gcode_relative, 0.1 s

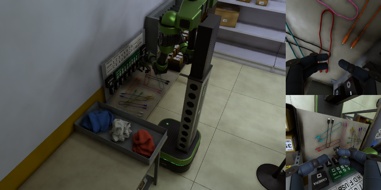R 301 -323 314, 10 46 -88, -24 87 43, 22, tips 0 -20 130, 12 19 130, -12 19 130. L 466 -154 78, 4 -17 -98, 92 39 -3, 22, tips 0 20 129, 12 -19 131, -12 -19 131. Base. Camera -451 1531 1490, 36 -65 -67, -87 -49 1

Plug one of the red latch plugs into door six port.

T1 G91 G1 X-0.1 Y1.4 Z0.5 A0.0 B0.0 C0.0 S22.3
T2 G91 G1 X0.0 Y1.1 Z0.2 A0.0 B0.0 C0.0 S21.9
M100 (base) 0.0 -4.0 0.0
